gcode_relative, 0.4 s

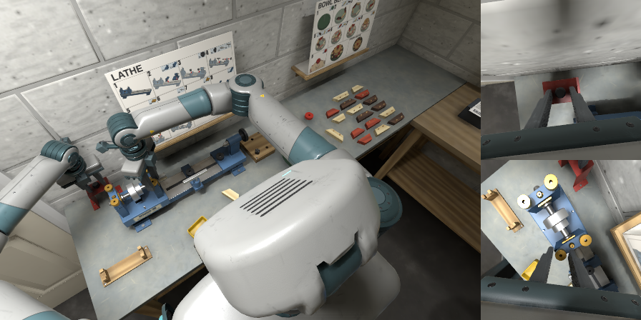R 559 79 195, 0 0 -100, 76 -65 0, 35. L 725 259 107, 21 0 -98, 3 -100 0, 41. Base. Camera 49 83 926, 47 -34 -82, -57 -82 1

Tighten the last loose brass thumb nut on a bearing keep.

T1 G91 G1 X-0.7 Y-0.1 Z-0.1 A0.0 B0.1 C2.0 S35.4
